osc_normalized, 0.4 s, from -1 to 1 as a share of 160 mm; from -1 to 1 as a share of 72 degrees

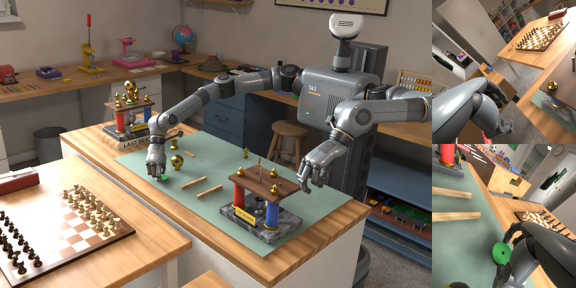R 709 -346 18, -5 6 -100, 80 60 0, 28, tips 17 16 108, 27 77 109, 6 44 69, -13 40 61. L 656 312 251, 0 1 -100, -97 26 0, 34, tips 17 -21 123, 26 -72 125, 6 -72 124, -13 -40 67. Base. Camera 1521 832 799, -63 -66 -40, -73 68 2

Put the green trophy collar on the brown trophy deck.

[-0.047, 0.256, 0.224, 0.000, 0.000, 0.000, 0.74, 0.004, 0.007, -0.007, 0.006, -0.006, -0.002, 0.000, 0.000, -0.021, 0.000, 0.007, -0.015, 0.000, 0.000, 0.000, 0.000, 0.000, 0.000, 0.29, 0.000, 0.000, 0.000, 0.000, 0.000, 0.000, 0.000, 0.000, 0.000, 0.000, 0.000, 0.000, 0.000, 0.000, 0.000]
